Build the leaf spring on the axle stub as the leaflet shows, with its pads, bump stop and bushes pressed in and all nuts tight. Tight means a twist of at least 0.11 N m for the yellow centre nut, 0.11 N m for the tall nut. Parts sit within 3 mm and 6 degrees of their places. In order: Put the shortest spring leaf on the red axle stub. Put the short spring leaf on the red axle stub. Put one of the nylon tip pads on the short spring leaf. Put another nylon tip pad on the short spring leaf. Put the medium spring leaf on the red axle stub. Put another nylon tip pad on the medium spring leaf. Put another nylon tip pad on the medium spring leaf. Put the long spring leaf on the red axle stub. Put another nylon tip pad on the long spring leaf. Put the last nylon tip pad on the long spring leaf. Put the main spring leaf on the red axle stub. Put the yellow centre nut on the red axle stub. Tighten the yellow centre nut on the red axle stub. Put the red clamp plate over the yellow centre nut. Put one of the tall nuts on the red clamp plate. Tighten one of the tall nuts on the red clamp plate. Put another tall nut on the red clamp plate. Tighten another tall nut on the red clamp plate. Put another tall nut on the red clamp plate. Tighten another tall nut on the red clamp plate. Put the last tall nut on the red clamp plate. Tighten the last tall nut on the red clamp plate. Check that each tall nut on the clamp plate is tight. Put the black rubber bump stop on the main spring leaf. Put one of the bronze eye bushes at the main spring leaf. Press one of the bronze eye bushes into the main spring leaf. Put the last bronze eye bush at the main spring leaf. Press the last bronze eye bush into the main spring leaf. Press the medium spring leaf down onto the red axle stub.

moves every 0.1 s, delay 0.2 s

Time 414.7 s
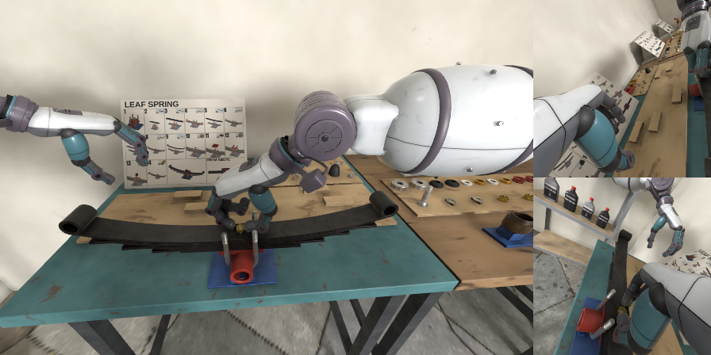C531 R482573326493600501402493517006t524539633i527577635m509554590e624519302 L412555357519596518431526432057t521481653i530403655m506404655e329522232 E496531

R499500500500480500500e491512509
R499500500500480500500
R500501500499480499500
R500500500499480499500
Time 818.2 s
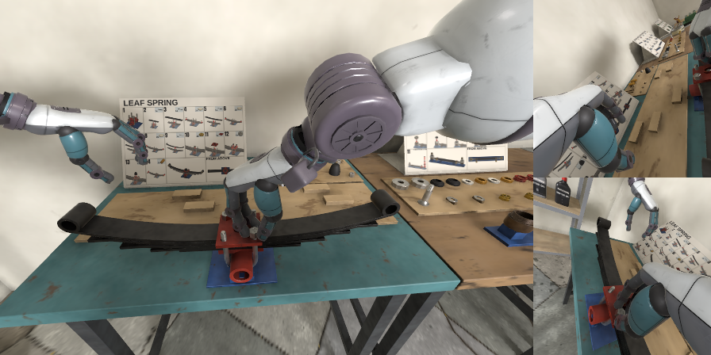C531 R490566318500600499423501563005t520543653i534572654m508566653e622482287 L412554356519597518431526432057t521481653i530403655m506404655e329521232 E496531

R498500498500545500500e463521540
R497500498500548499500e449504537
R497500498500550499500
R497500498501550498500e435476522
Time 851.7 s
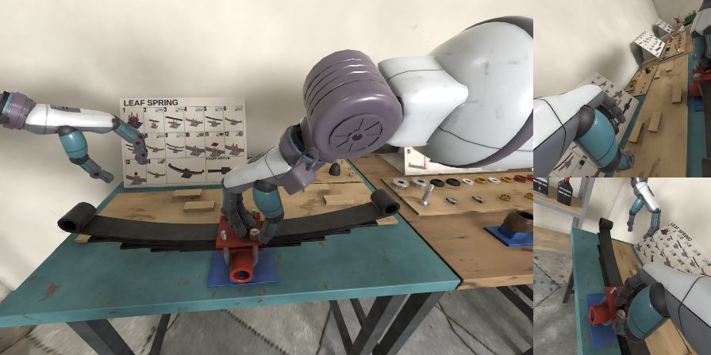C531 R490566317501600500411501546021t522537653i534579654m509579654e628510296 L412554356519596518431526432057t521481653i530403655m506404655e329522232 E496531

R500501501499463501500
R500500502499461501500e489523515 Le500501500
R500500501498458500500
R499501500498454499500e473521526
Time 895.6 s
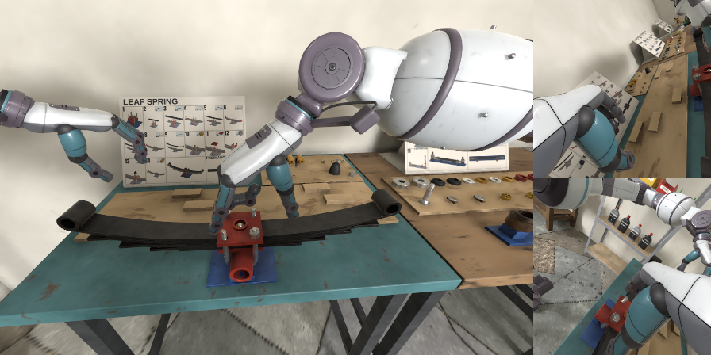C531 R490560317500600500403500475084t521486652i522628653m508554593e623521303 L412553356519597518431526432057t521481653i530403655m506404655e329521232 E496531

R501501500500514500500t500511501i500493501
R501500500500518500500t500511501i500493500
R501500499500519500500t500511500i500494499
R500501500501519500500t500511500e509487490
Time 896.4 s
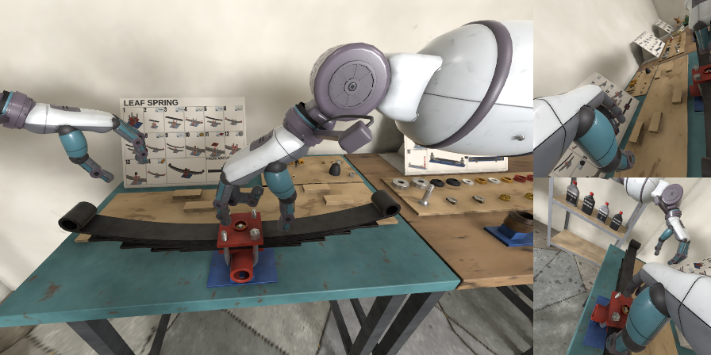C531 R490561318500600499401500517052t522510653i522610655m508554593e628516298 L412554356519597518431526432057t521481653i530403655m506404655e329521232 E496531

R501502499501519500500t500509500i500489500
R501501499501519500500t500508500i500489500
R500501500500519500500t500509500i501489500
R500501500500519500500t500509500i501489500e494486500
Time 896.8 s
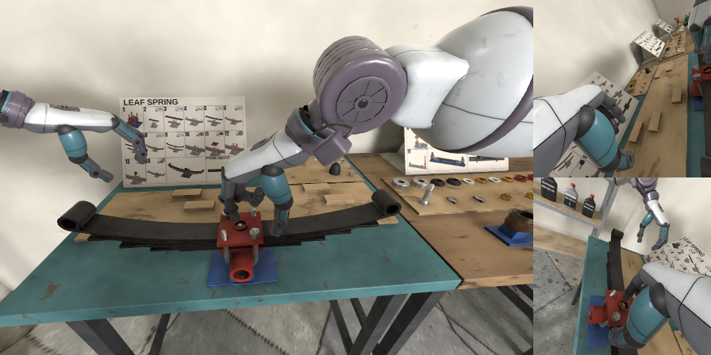C531 R491561317500600500410500544034t522522653i522597655m508554593e629511296 L412554356519596518431526432057t521481653i530403655m506404655e329522232 E496531

R500501500500519500500t500509500i501489500
R500500500501519500500t500503499i500495499
R500501499501519499500t500499500i500499500
R500501499501520499500t500501500i500498500
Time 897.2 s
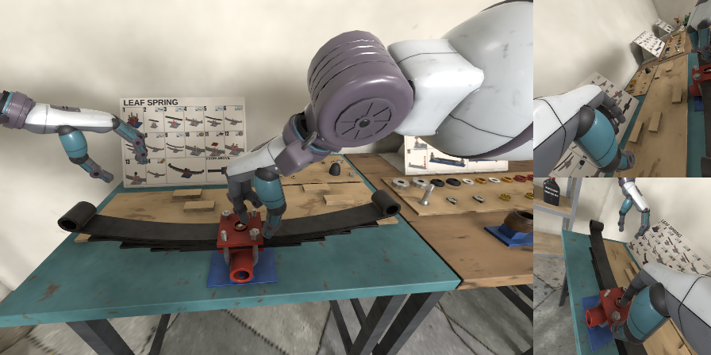C531 R491562318499600499426500567016t521532653i523584655m508554593e627506296 L412554356519597518431526432057t521481653i530403655m506404655e329522232 E496531

R499501499500519500500t500503500e485498511
R500501500500519500500t500505499i500495499
R500501500500519499500t501516496i502485496m500500496
R500500500501519499500t500501500i500500501m500499500
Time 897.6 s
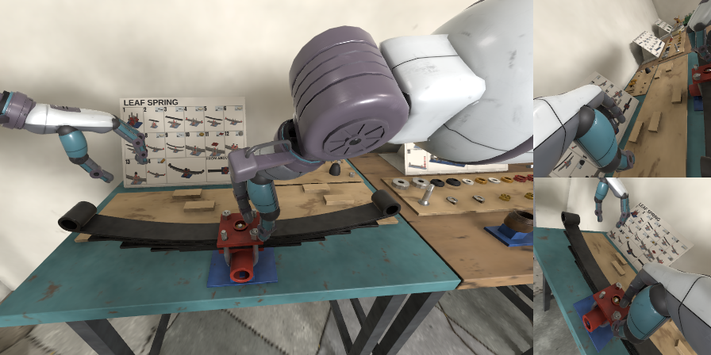C531 R491562317499600499448500585014t522533653i523582655m508555593e622503299 L412554356519597518431526432057t521481653i530403655m506404655e329522232 E496531

R500500499500519499500t500503500i500498500m500500499
R500500499500520499500t499493502i499508502m500500502
R500501500500519499500e477494512
R500501500500513499500
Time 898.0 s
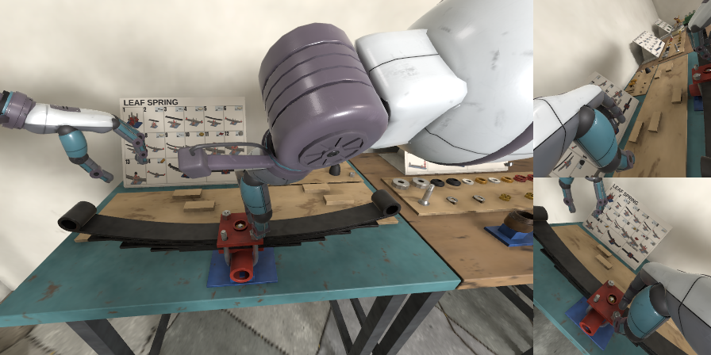C531 R491562317499600499474500597005t522539652i524576654m508554592e615500303 L412554356519597518431526432057t521481653i530403655m506404655e329522232 E496531

hold
hold
hold
R499503500502499500500t500501500i500499500
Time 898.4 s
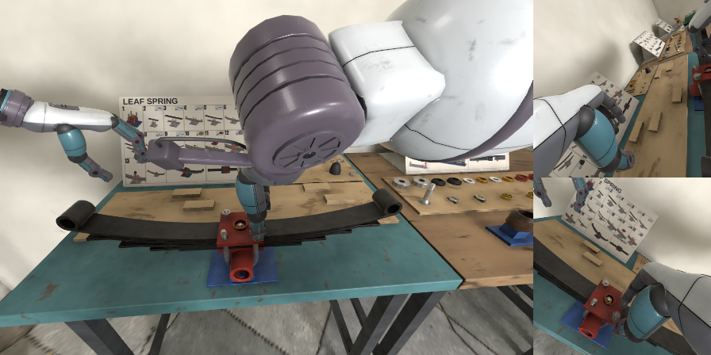C531 R491562317499600500489500599011t521536653i523581655m508554593e609497305 L412553356519597518431526432057t521481653i530403655m506404655e329521232 E496531

R499506500503498500500
R499507499
R500507499
R500506500
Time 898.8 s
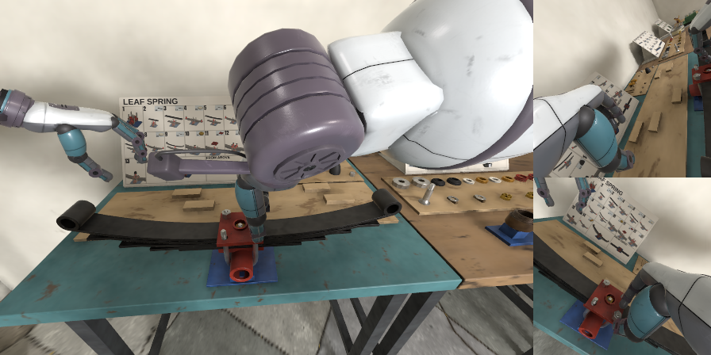C531 R491563317500600502488498599010t521536653i523580655m508554593e609498306 L412553356519597518431526432057t521481653i530403655m506404655e329521232 E496531

R500505501
hold
R500501500
hold
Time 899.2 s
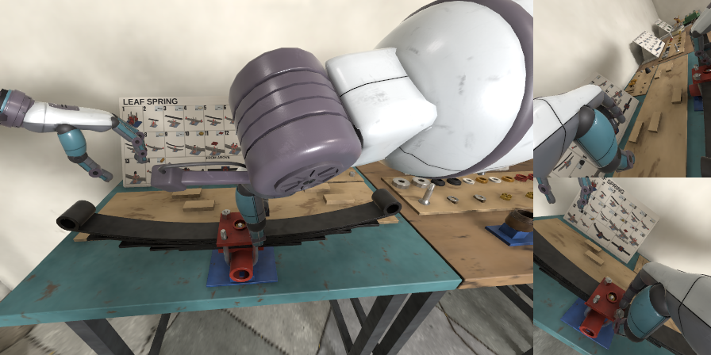C531 R491566317500600502488498599010t521536653i523580655m508554593e608499307 L412553356519597518431526432057t521481653i530403655m506404655e329521232 E496531

hold
Rt500503500i500497500
Rt500505500i500495500
hold
Rt500504500i501495500
Rt500504500i500501500
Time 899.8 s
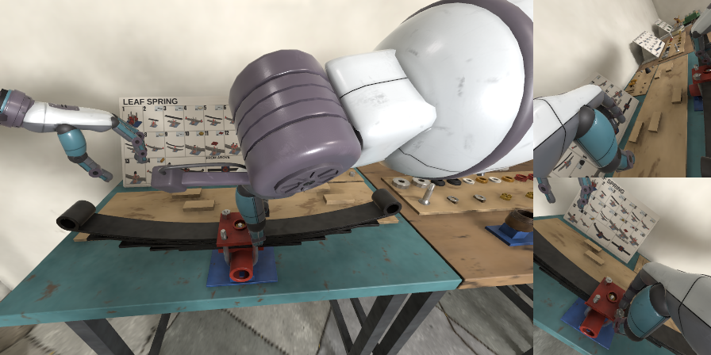C531 R491566317500600502488498599006t521539653i523577655m508554593e608500307 L412553356519597518431526432057t521481653i530403655m506404655e329521232 E496531

Rt500504500i500501500
Rt500502500
Rt501509497i502489497m500500498
Rt502516494i503481494m500499496
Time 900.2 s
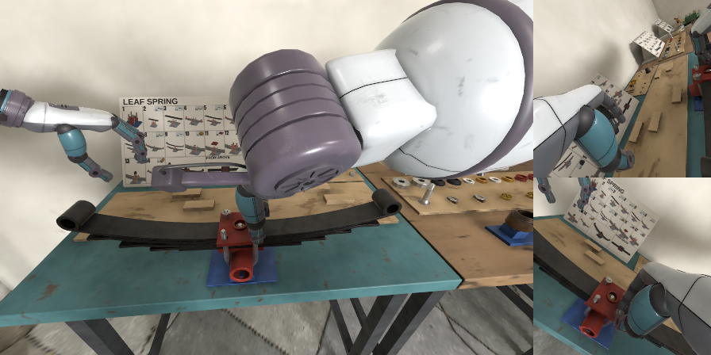C531 R491566317500600502488498599002t521543653i524576655m508554593e608500307 L412553356519597518431526432057t521481653i530403655m506404655e329521232 E496531

Rt501512496i502486496
R500500500500503500500t501512496m500500496
R500501500500510500500m500500496
R499501500500515500500m500500496
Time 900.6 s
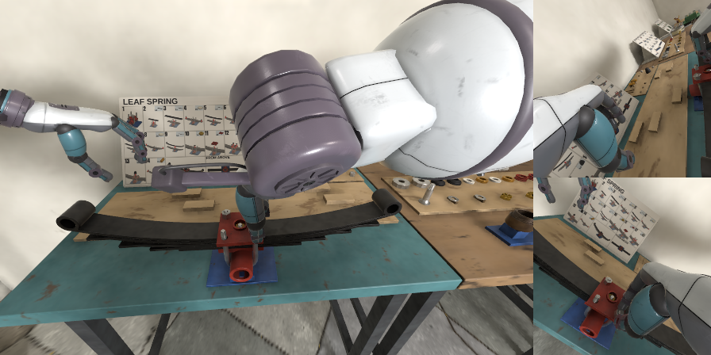C531 R491566317500600502488498599000t521544653i524573655m508554589e608500307 L412553356519597518431526432057t521481653i530403655m506404655e329521232 E496531

R499500500500517500500m500500496
R499500499500517500500t503514496i502486495m500500496
R500500499500517499500t504512496i502488495m500500496
R500500500500516499500i502488496m500500496
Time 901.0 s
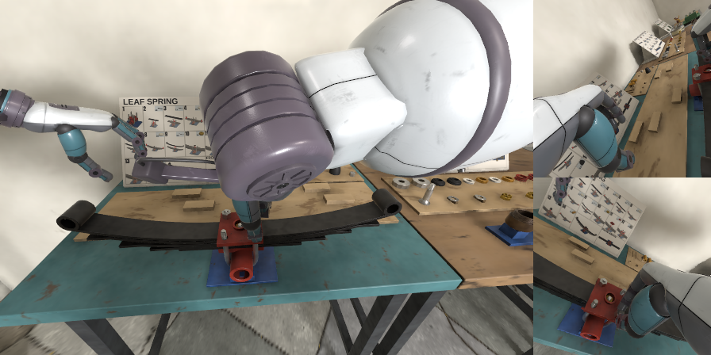C531 R491566317499600502509498600000t519545652i525571654m509554584e602498309 L412553356519597518431526432057t521481653i530403655m506404655e329521232 E496531

R500500499500516499500t505515495i502485494m500501497e478490506
R500499499500513499500t507518494i503483494
R500499499500507499500t507521493i503480492m500502499
Rt509524491i504477490
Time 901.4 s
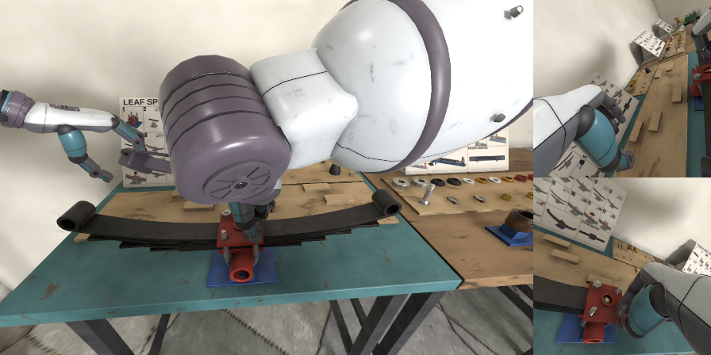C531 R491566317500600502532498595000t517546652i525570654m509555579e594495312 L412554356519597518431526432057t521481653i530403655m506404655e329522232 E496531

Rt508526490i504474488
hold
Rt507519493i500480491m500500499
Rt509522492i503479491
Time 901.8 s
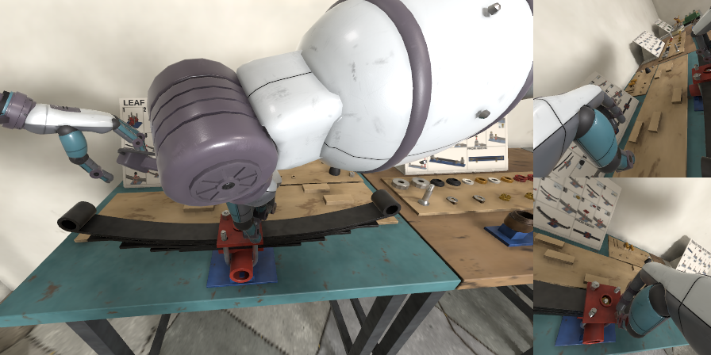C531 R490566317500600502535498594000t516547651i527569654m509556579e591494313 L412554356519597518431526432057t521481653i530403655m506404655e329522232 E496531

Rt510525491i504476490
Rt511526490i505475489
Rt510526490m500500501
Rt508526490i500474488
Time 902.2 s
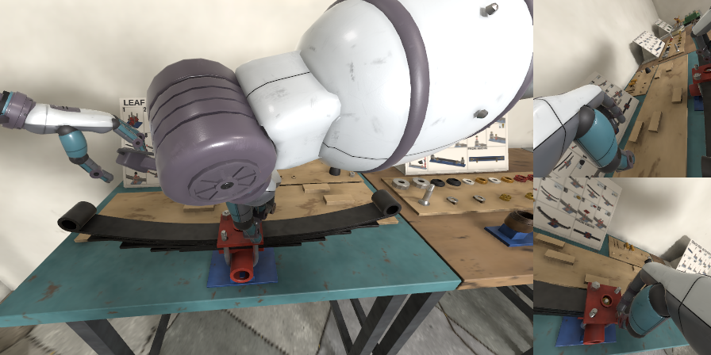C531 R490566317501600502535498594000t516547651i529568654m509556578e591494313 L412554356519597518431526432057t521481653i530403655m506404655e329522232 E496531

Rt511527490
hold
hold
hold
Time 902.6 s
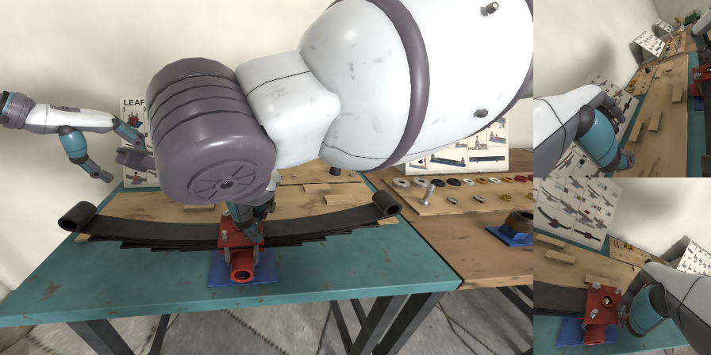C531 R490566317501600502535498594000t514547651i526569654m509556579e591494313 L412554356519596518431526432057t521481653i530403655m506404655e329522232 E496531

hold
hold
hold
hold
Rt512527489
hold
hold
hold
hold
hold
Rt513527489
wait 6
Rt507514496i501486495
R502500499t500499500i500499500
Ri500501500
hold
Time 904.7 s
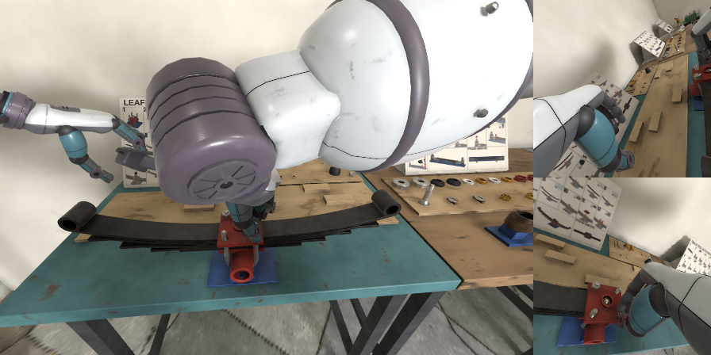C531 R490566317501600502535498594000t514547652i527569655m509556579e591494313 L412554356519596518431526432057t521481653i530403655m506404655e329522232 E496531

Rt501500500i500500499
Rt501499500i500500499
Rt501495500i499504500m500500501
Rt504490501i498509500m500499506
Rt505491501i497510500m500500507
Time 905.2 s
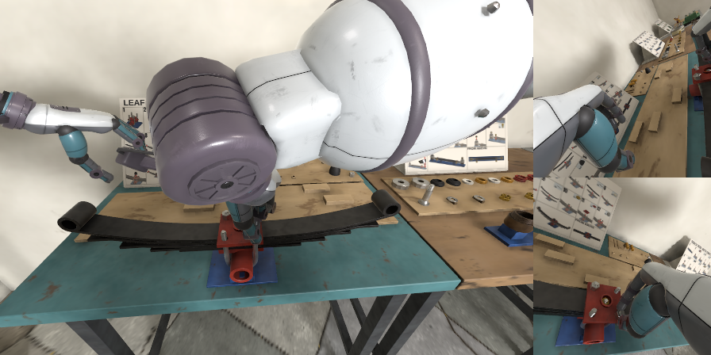C531 R490566317501600502535498594000t514545652i527572655m509556579e591494313 L412554356519597518431526432057t521481653i530403655m506404655e329522232 E496531

Rt505495501i497507500m500500507
Ri498501500m500500507
Rm500498505
Rt501500500m500499505
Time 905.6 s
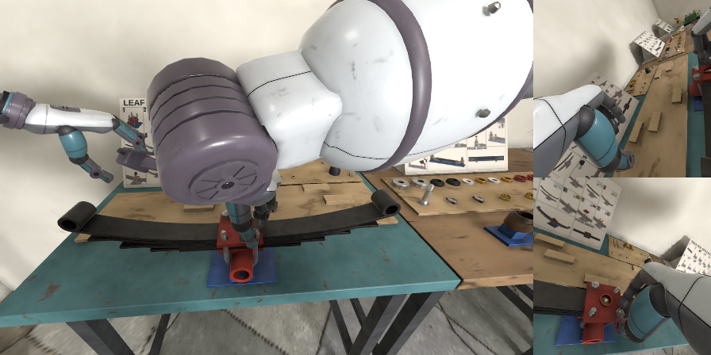C531 R491566317501600502535498594012t519536653i524582655m509556586e591494313 L412554356519597518431526432057t521481653i530403655m506404655e329522232 E496531

Rm500500502
R500499500m500500502
hold
R499499500
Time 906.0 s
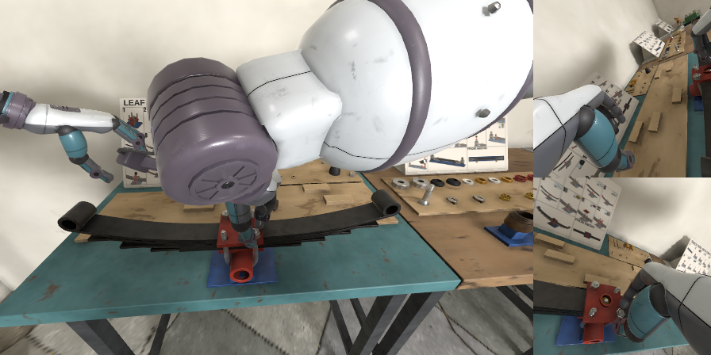C531 R491566317501600502535498594011t521536653i523581655m509554592e591494313 L412554356519597518431526432057t521481653i530403655m506404655e329522232 E496531

hold
hold
hold
hold
hold
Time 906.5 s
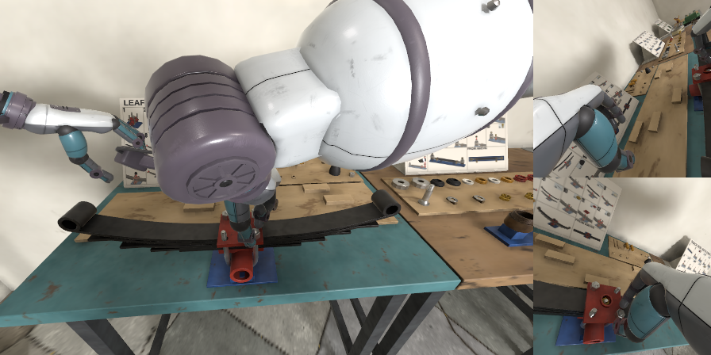C531 R490566317501600502535498594011t521536653i523581655m509554593e591494313 L412554356519597518431526432057t521481653i530403655m506404655e329522232 E496531

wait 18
R501500500500491500500
R501500500500481500500
R501500500500475501500
R501500501500474501500e534512488
R501501501500476501500
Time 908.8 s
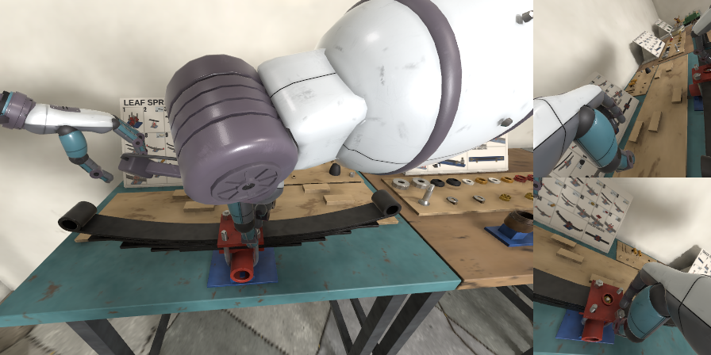C531 R491566317501600502518498598011t521536653i523581655m509554593e595496312 L412554356519596518431526432057t521481653i530403655m506404655e329522232 E496531

R501501501500480501500
R501501501500488501500
hold
hold
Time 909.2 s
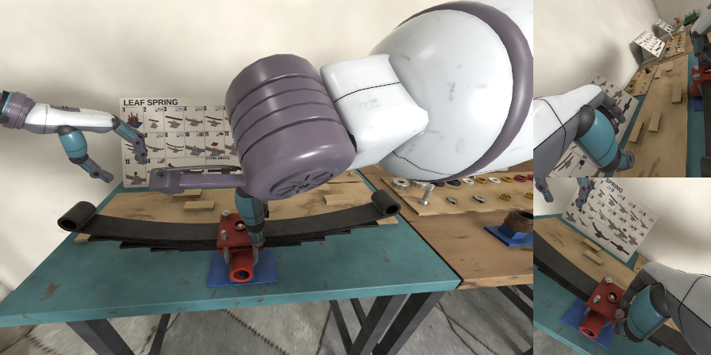C531 R491566317500600502487498599011t521536653i523581655m509554593e607501308 L412554356519596518431526432057t521481653i530403655m506404655e329522232 E496531

hold
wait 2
Rt500503500i500498500
Rt500504500i500496500
Rt500504500
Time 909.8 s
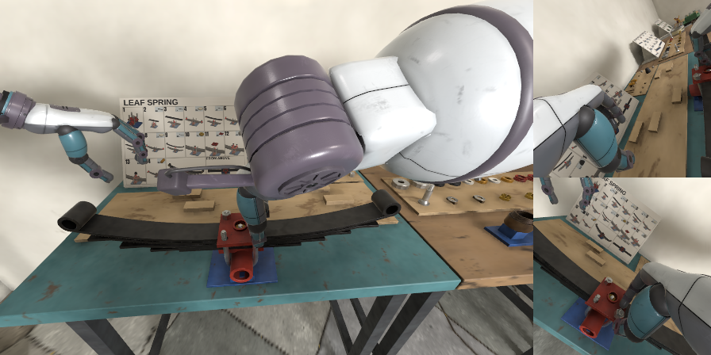C531 R491566318499600502485498599011t521536653i523581655m509554593e609502307 L412554356519597518431526432057t521481653i530403655m506404655e329522232 E496531

Rt500504500i500496500
Rt500504500i500496500
Rt500504500i500496500
Rt500504500i500496500
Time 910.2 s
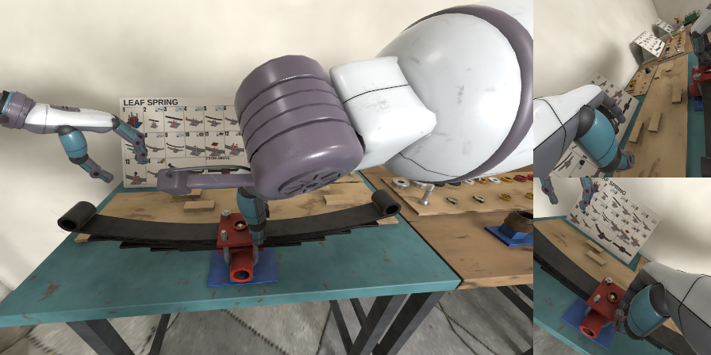C531 R491566318499600502485498599004t521540653i524576655m509554593e610502307 L412554356519597518431526432057t521481653i530403655m506404655e329522232 E496531

Rt500503499i500497499
Rt501509498i501492498m500500497
Rt501513496i502488496m500499496
Rt501513496i502488496
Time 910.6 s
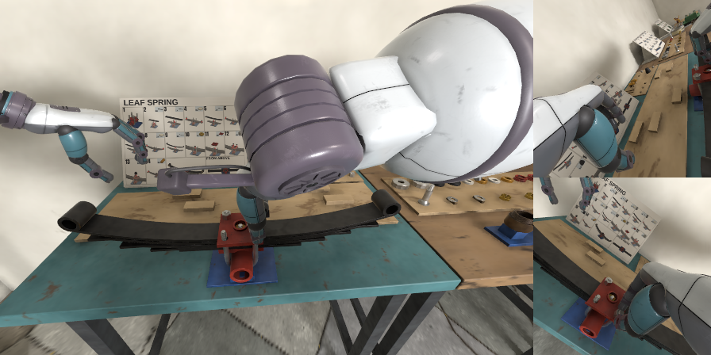C531 R491566318499600502485498599000t521544653i524572654m509554593e610502307 L412554356519597518431526432057t521481653i530403655m506404655e329522232 E496531

Rt502513496i502488496m500500496
Rm500500496
Rm500500496
R500500500500504500500m500500496
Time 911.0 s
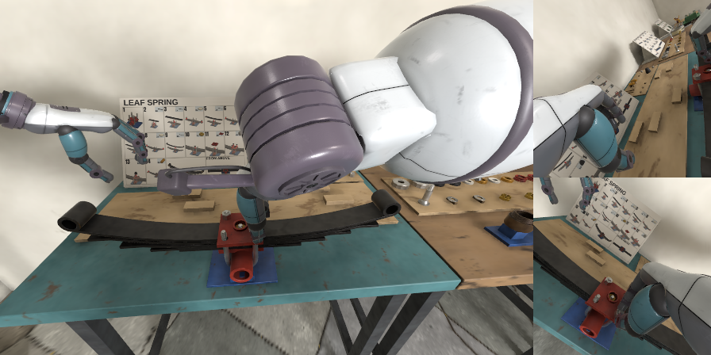C531 R491566317499600502485498599000t521545653i524570654m509554588e610502307 L412554356519597518431526432057t521481653i530403655m506404655e329522232 E496531

R499500500500510500500
R499500499500515500500m500500496e480489507
R499500499500517499500
R499500500500517499500m500501497
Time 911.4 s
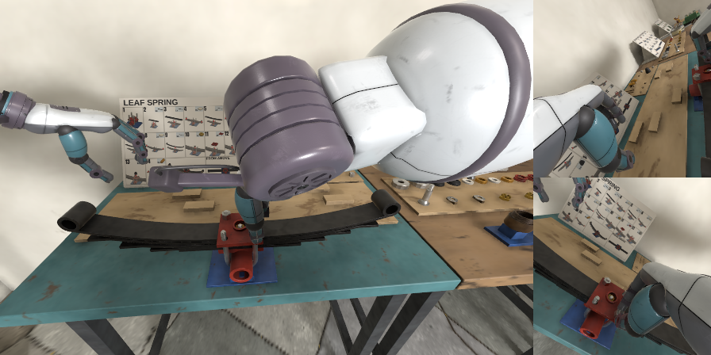C531 R491566317499600502495498600000t520545653i524570654m509554583e607501308 L412554356519597518431526432057t521481653i530403655m506404655e329522232 E496531

R500500500500517499500
R500500499500517500500e478490506
R500500499500517499500t507513496m500501499
R500500499500517499500t505513496
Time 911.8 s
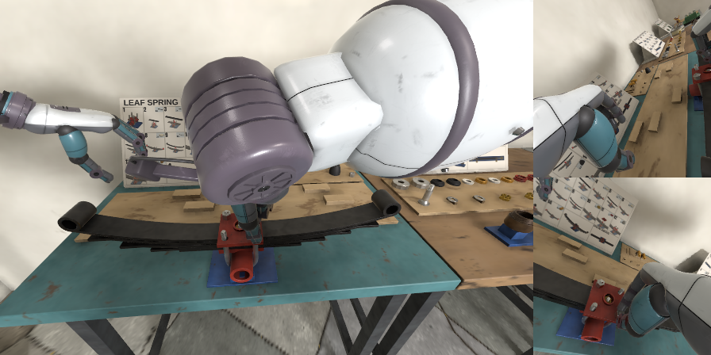C531 R491566317500600502519498598000t518546652i525570654m509555580e598498312 L412554356519597518431526432057t521481653i530403655m506404655e329522232 E496531

R500500499500517499500
R501500499500513499500
hold
R501500499500502500500
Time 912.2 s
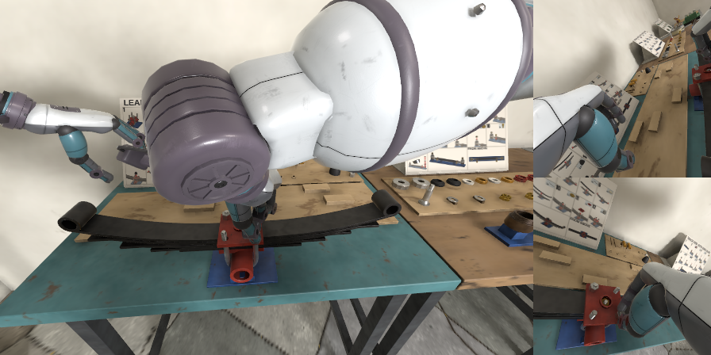C531 R490567317500600502542498591000t515546652i525570654m509556579e590495314 L412554356519597518431526432057t521481653i530403655m506404655e329522232 E496531

Ri502488496
hold
hold
Rt504512497
hold
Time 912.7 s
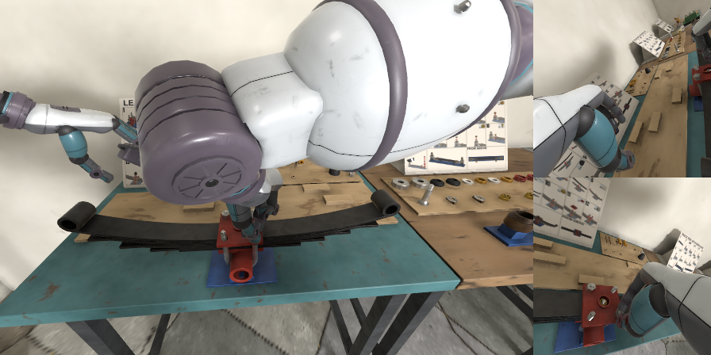C531 R491567317501600502545497589000t517546652i525571654m509556579e588494315 L412554356519597518431526432057t521481653i530403655m506404655e329522232 E496531

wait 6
Rt503511496
hold
hold
hold
hold
hold
Rt506510497
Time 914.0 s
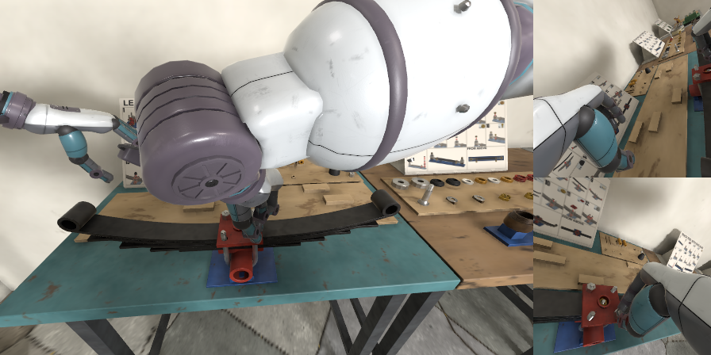C531 R491566317501600502545497589000t516548651i525570654m509556579e588494315 L412554356519597518431526432057t521481653i530403655m506404655e328522232 E496531

Rt503505499i501495498
Rt500499500i500501500
hold
Rt501499500
Rt501499500i500501500
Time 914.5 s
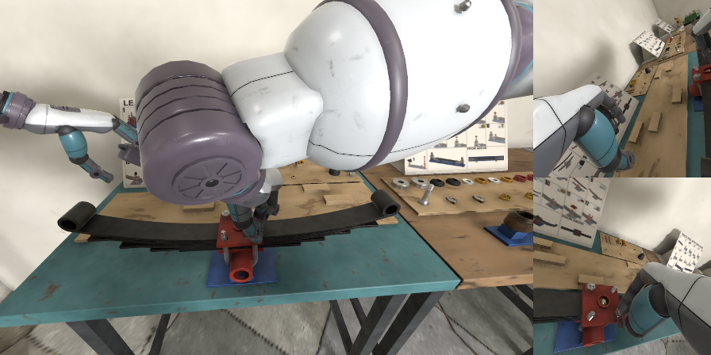C531 R491567317501600502545497589000t515547651i525571654m509556579e588494315 L412554356519597518431526432057t521481653i530403655m506404655e328522232 E496531

Rt501498500
Rt502494500i499505499m500500501
Rt505488501i499510500m500499507
Rt506486501i499511500m500498509
Rt504492502i499506501m500498509
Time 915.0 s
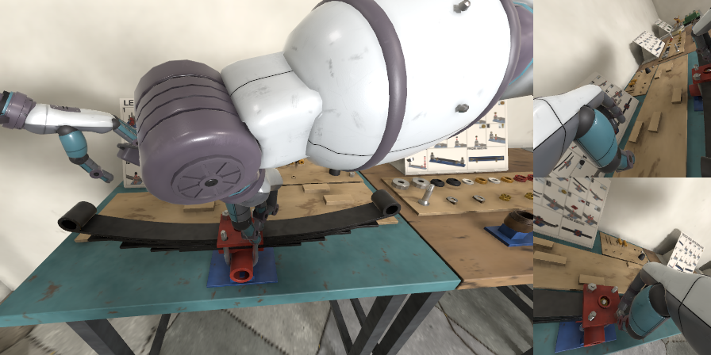C531 R491567317501600502545498589000t516544651i524574654m509556579e588494315 L412554356519597518431526432057t521481653i530403655m506404655e329522232 E496531

Rt501498501m500500507
hold
Rt500501500m500501503
R499499500
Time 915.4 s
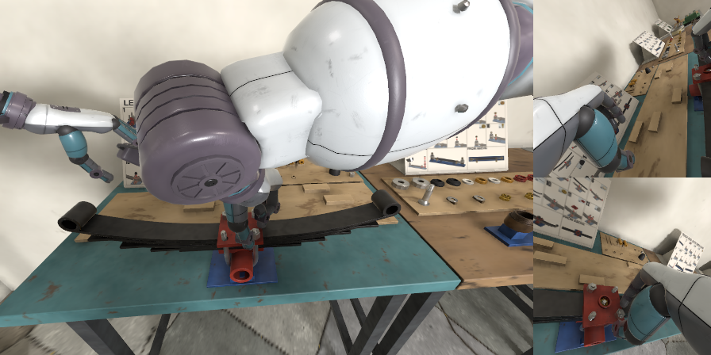C531 R491566317501600502545497589016t521532653i523584655m509553590e588494315 L412554356519597518431526432057t521481653i530403655m506404655e329522232 E496531

R499497500499498500500
R500494499498495501500
R501492499498490501500
R501490500499485501500e520500491
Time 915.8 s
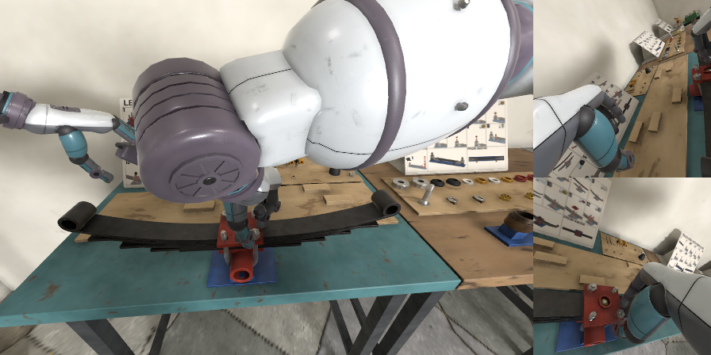C531 R491566317501600502544498590015t521533653i523583655m509554592e588494314 L412554356519597518431526432057t521481653i530403655m506404655e329522232 E496531

R501490500500482500500
R501489500500481500500
R501492500500486500500
hold
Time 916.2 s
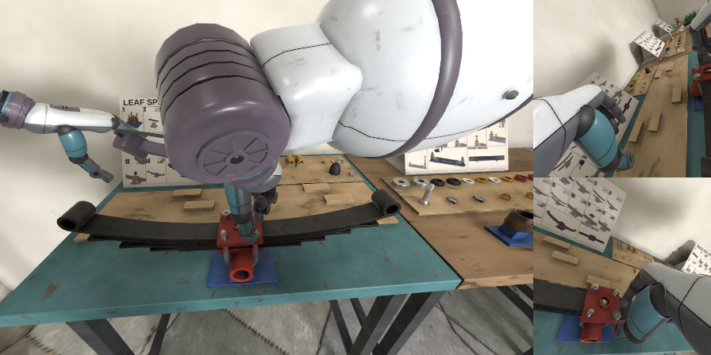C531 R491562317500600500526500597015t521533653i523583655m509554593e596494311 L412554356519597518431526432057t521481653i530403655m506404655e329522232 E496531

hold
R499500500
hold
hold
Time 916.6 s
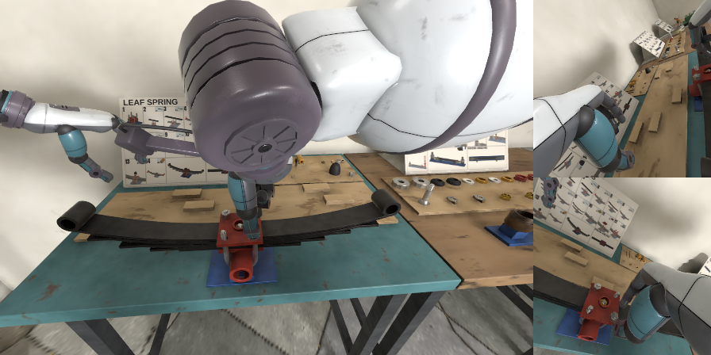C531 R491560317500600500514500599015t521533653i523583655m509554593e600495310 L412554356519597518431526432057t521481653i530403655m506404655e329522232 E496531

Ri500501500
Rt500494502i500509502m499500507
Rt500479503i503521503m498504527
Rt501468501i507535500m498531552
Rt501462497i508536497m501562553
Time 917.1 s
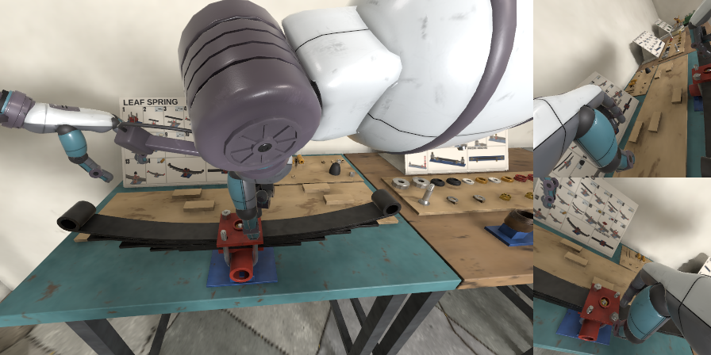C531 R491560317500600500514500599017t521532654i523585655m509554594e600495310 L412554356519597518431526432057t521481653i530403655m506404655e329522232 E496531

Rt500472496i507524496m502570532
Ri505512497m502540510
Rm501521499
hold
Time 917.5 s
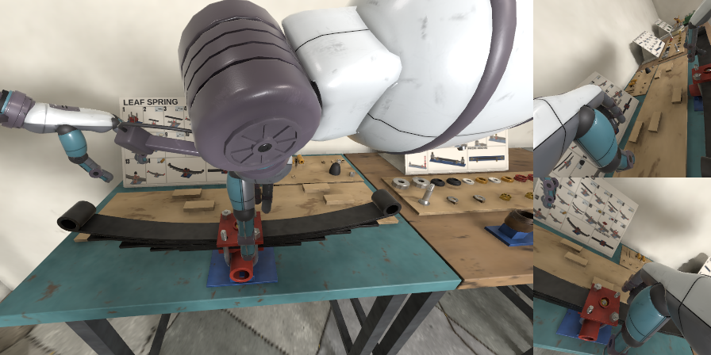C531 R491560317500600500514500599106t522492653i531627655m508609655e600495310 L412554356519597518431526432057t521481653i530403655m506404655e329522232 E496531

Rm500506499
R500500500500498500500t500506501i501500500m500498500
R500500500499485500500t500509501i500497500m500493500
R500501500499470500500t500512501i500494500m500490500e536518488
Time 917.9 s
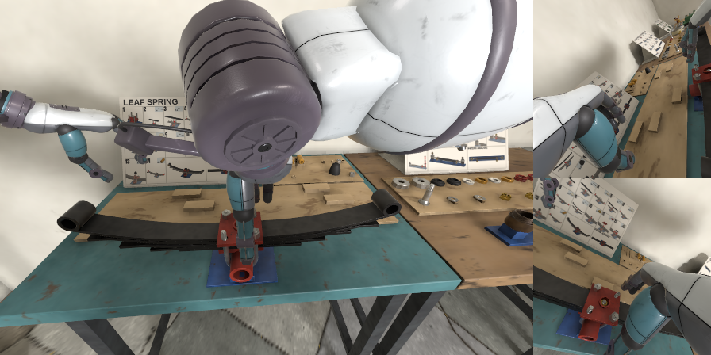C531 R491560317500600500514500599119t521487652i533627655m509630654e600495310 L412554356519597518431526432057t521481653i530403655m506404655e329522232 E496531

R501501501500462501500t500511500i500493499m500490500
R501501501500460501500t500511500i500495498m500490500e545528482
R501501501500460501500t500511500i500494499m500489500
R500501501500460501500t500511500i500493500m500489500
